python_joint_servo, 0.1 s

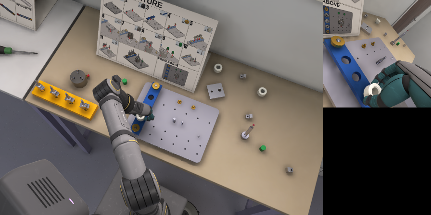R joints -15 1 32 105 -29 91 125, 339 171 68, 0 8 -100, 29 -96 -8, 23, tips 14 19 106, 17 54 105, 2 55 104. Torso joints 384. Base. Camera 9 -63 1126, 34 16 -93, 44 -90 1
arm.servo_j([-0.263, 0.017, 0.560, 1.836, -0.503, 1.585, 2.182])
arm.gripper.move(0.023)
arm.move_thumb(0.014, 0.019, 0.106)
arm.move_index(0.017, 0.054, 0.105)
arm.move_middle(0.002, 0.055, 0.104)
torso.move(0.384)
base.move(0.000, 0.000, 0.000)

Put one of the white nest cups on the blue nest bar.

arm.servo_j([-0.264, 0.020, 0.560, 1.849, -0.504, 1.572, 2.191])
arm.gripper.move(0.008)
arm.move_thumb(0.013, 0.034, 0.103)
arm.move_index(0.017, 0.049, 0.103)
arm.move_middle(0.003, 0.047, 0.101)
